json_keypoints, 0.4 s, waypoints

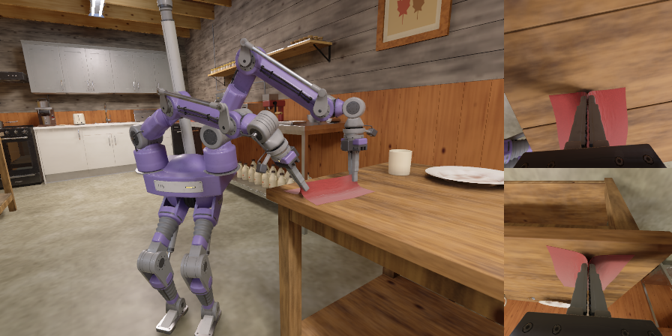R 218 561 783, -35 46 -82, -77 -64 -3, 2. L 83 725 781, 2 2 -100, 77 64 3, 2. Camera 1043 594 1021, -95 -23 -21, -23 97 -4
{"right": {"points": [259.9, 506.2, 881.5, 226.6, 568.3, 783.7, 209.4, 554.0, 783.1]}, "left": {"points": [80.3, 722.3, 901.3, 91.8, 732.3, 781.7, 74.5, 718.0, 781.0]}}

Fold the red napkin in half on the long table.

{"right": {"points": [244.6, 493.4, 935.5, 231.8, 572.8, 845.5, 213.5, 557.5, 838.1]}, "left": {"points": [59.4, 705.4, 953.8, 96.2, 735.6, 842.9, 77.8, 720.5, 835.5]}}
